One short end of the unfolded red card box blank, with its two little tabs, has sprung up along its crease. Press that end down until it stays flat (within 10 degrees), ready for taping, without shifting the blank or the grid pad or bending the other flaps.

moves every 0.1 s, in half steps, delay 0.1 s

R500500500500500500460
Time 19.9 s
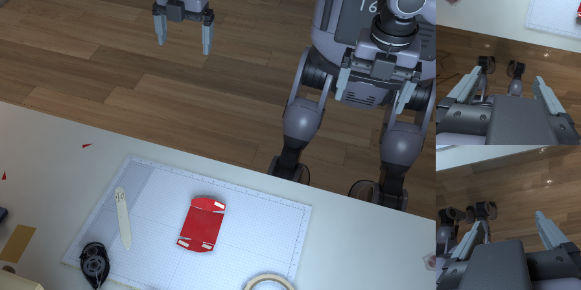C548 R481645450500600500405500532094e472604520 L567635397500600500405500532094e635602391

R503506481496500502460
R507514448490498502460
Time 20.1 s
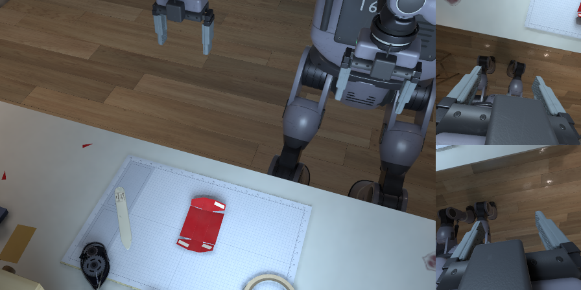C548 R481645450500600500405500532094e472604520 L567635397500600500405500532094e635602391

R512524421486498504500
R515530402486498504500
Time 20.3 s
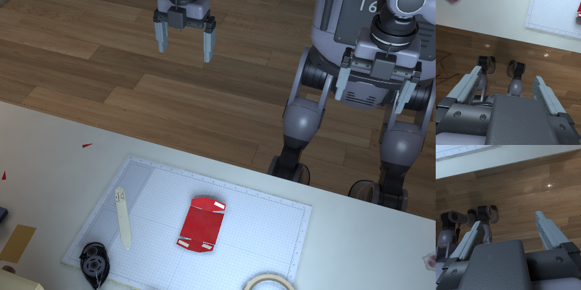C548 R481646445499600497405500532094e472600518 L567635397500600500405500532094e635602391

R519536392483496504460
R523540390483496504460
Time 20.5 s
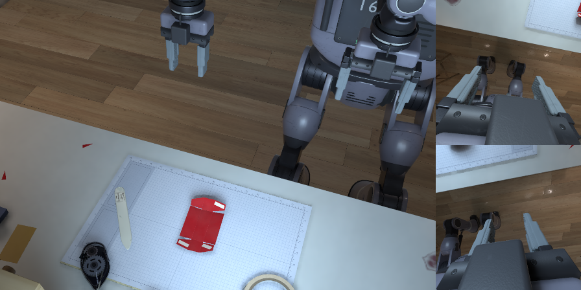C548 R483649435497600493405500531054e474592511 L567635397500600500405500532094e635601391

R523544393483498504460
R522548395483498504500
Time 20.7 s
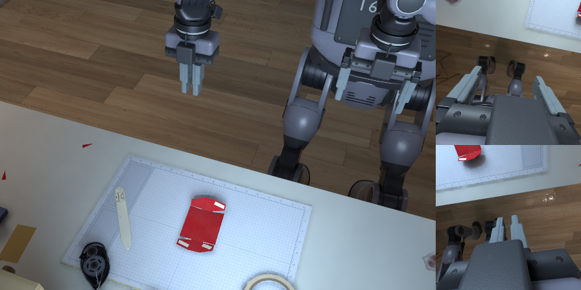C548 R486655421496599486404500530000e475587501 L567635397500600500405500532094e635601391

R519552395482496503500
R516552398482496503500
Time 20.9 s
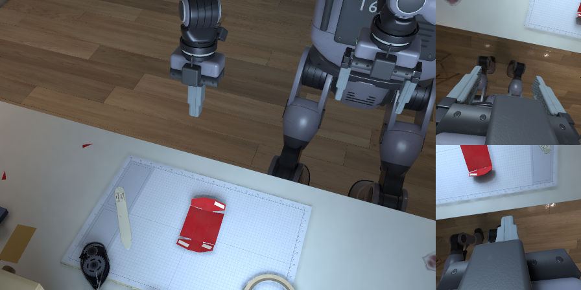C548 R488660410494598481404500529000e477585490 L567635397500600500405500532094e635601391

R514554401483498504500
R515558402483498504500e515530415
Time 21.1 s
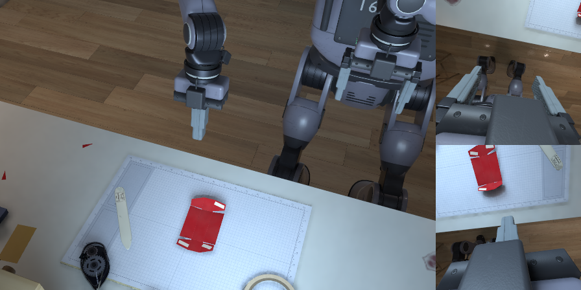C548 R490666399493597475404500527000e479585481 L567635397500600500405500532094e635601391

R516560408483496504500e510544424
R512560421483496504500
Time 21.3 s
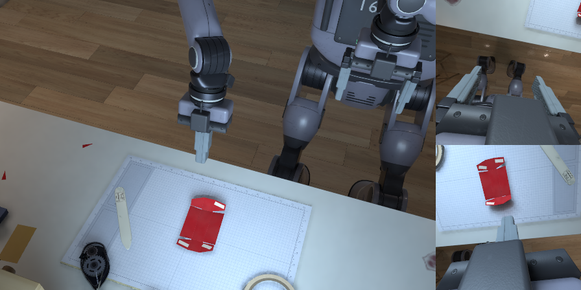C548 R492672389492595470404500527000e481588471 L567635397500600500405500532094e635601391

R508552438485498505500
R505538457489498504500
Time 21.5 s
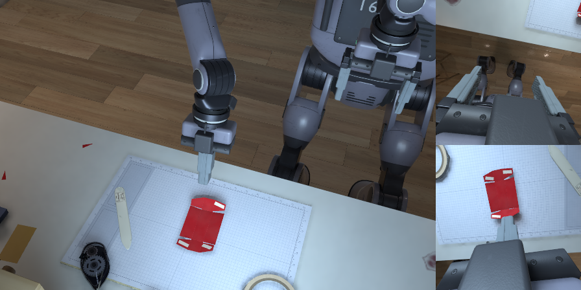C548 R493679381491593465403500525000e482592464 L567635397500600500405500532094e635601391

R502522476492498501500
R501508490494500500500
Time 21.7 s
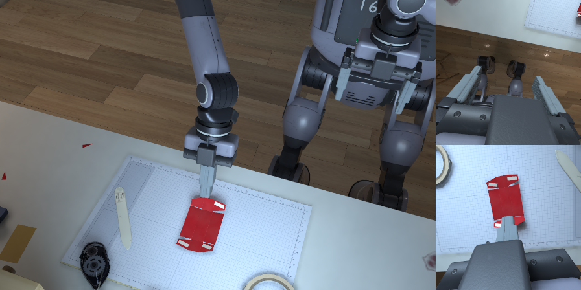C548 R493682377490592462403500525000e484595459 L567635397500600500405500532094e635601391

hold
hold
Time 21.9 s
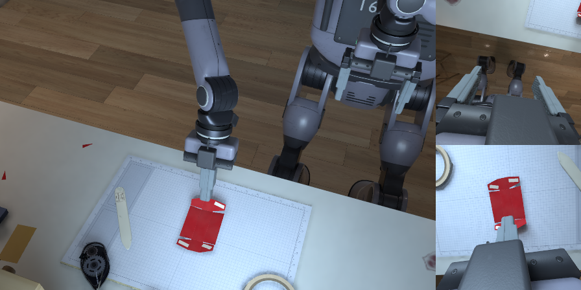C548 R494683377490591461403500525000e484595458 L567635397500600500405500532094e635601391

R499504502
R499528502
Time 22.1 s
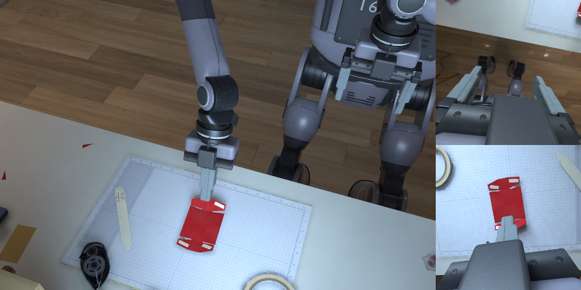C548 R494683377490591460403500525000e484595458 L567635397500600500405500532094e635601391

R500550503
R502546504
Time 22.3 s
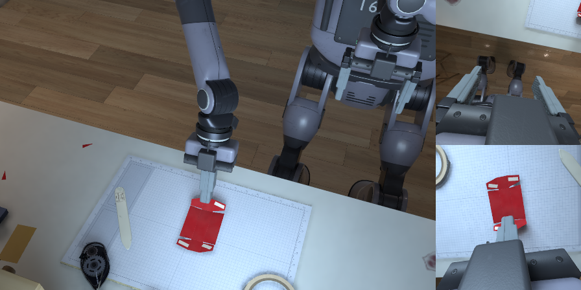C548 R494687377490591461403500525000e484596458 L567635397500600500405500532094e635601391

R503528508
R505518510e494512500
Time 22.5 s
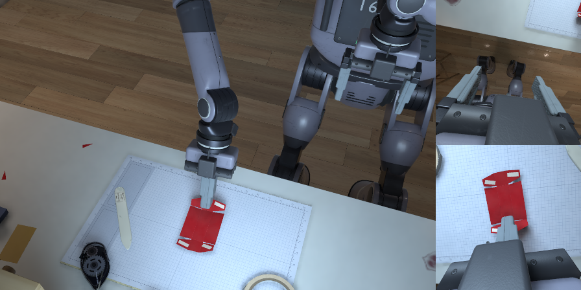C548 R494691378490591460403500525000e485598456 L567635397500600500405500532094e635602391

R503518508
R499516504e490518502
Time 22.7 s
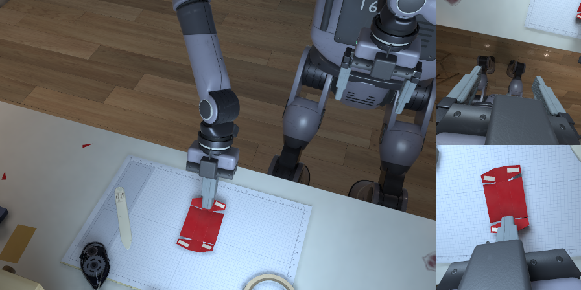C548 R494693379490591460403500525000e484599456 L567635397500600500405500532094e635602391

R499514502
hold
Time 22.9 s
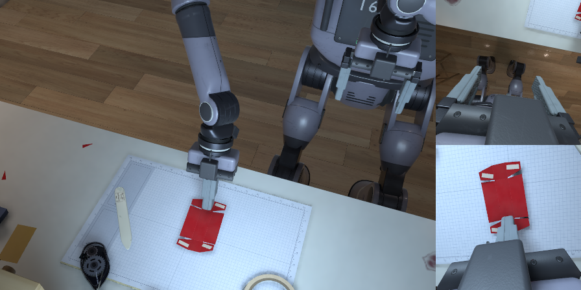C548 R494695379490591460403500525000e484601456 L567635397500600500405500532094e635601391

hold
hold
R500484500
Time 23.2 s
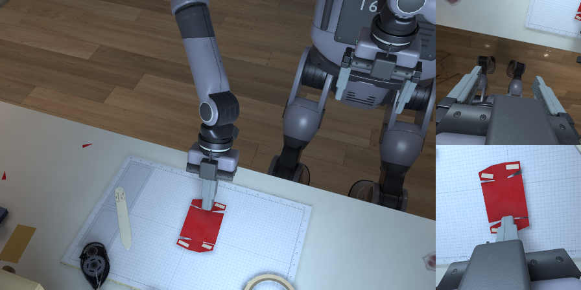C548 R494695379490591460403500525000e483601456 L567635397500600500405500532094e635601391

R500458500502500501540
R503426503500500500540
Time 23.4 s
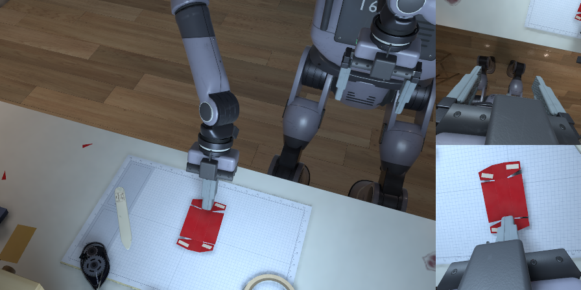C548 R494695379490591460403500525000e483601457 L567635397500600500405500532094e635601391

R508410512500500500540e492462540
R510404522500500500540
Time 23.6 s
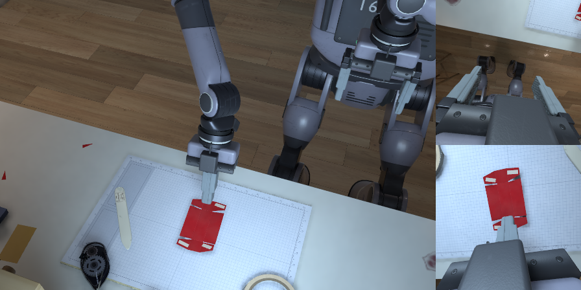C548 R494686379490591461403500525000e483597459 L567635397500600500405500532094e635601391

R514412530500500500540
R512430532500500500540
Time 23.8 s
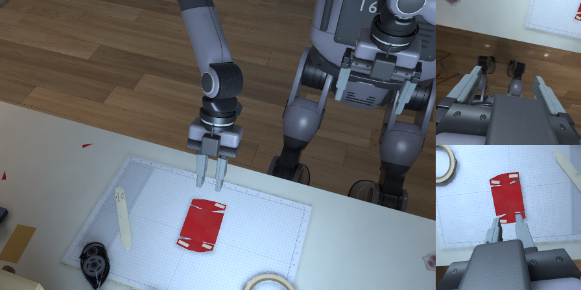C548 R495676382490591460403500525041e482593464 L567635397500600500405500532094e635602391

R509454526501500498540
R504480514503500500514
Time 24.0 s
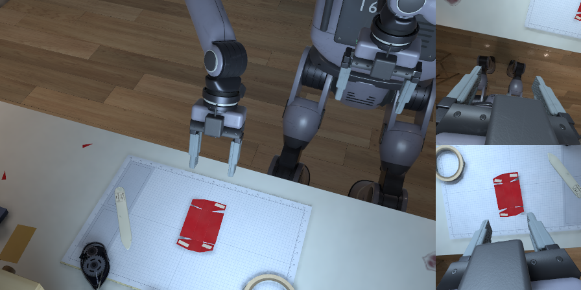C548 R497668385490591460403500525081e481589469 L567635397500600500405500532094e635602391

hold
R500500500500500500500
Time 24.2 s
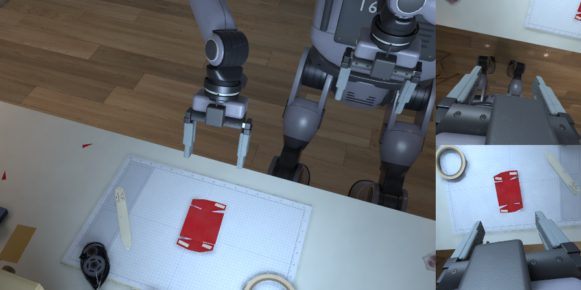C548 R497665387490591461403500525094e481588471 L567635397500600500405500532094e635602391

R500500500
hold
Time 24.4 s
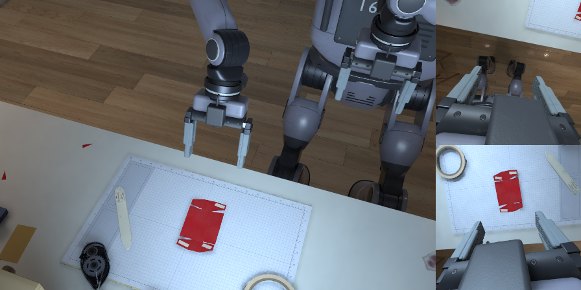C548 R498665387490592461403500525094e481588471 L567635397500600500405500532094e635602391

hold
hold
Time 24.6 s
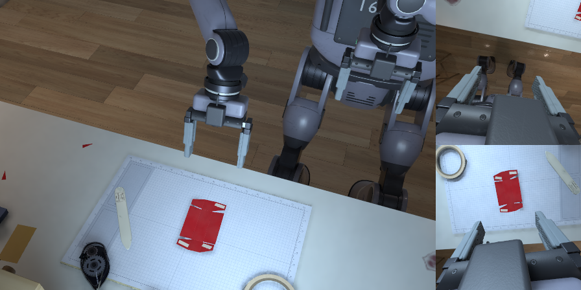C548 R498665387490591461403500525094e481588472 L567635397500600500405500532094e635602391

hold
hold
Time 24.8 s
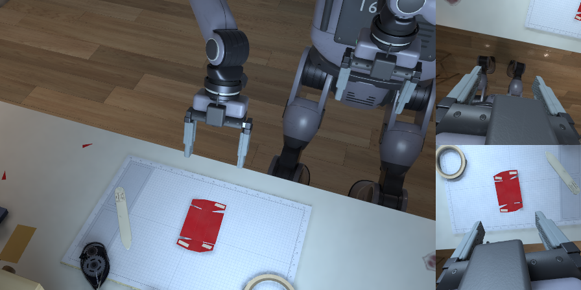C548 R498665387490591461403500525094e481588472 L567635397500600500405500532094e635602391

hold
hold
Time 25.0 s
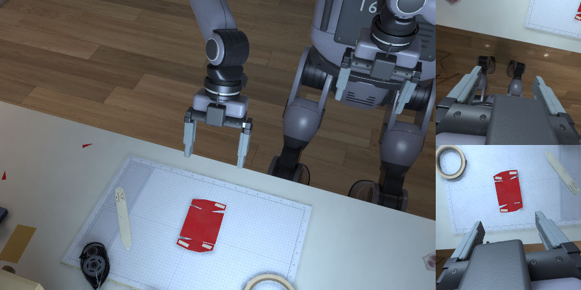C548 R498665387490591461403500525094e481588471 L567635397500600500405500532094e635602391

hold
hold
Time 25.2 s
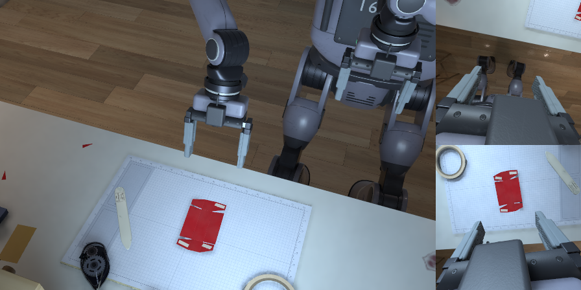C548 R498665387490591461403500525094e481588471 L567635397500600500405500532094e635602391

done
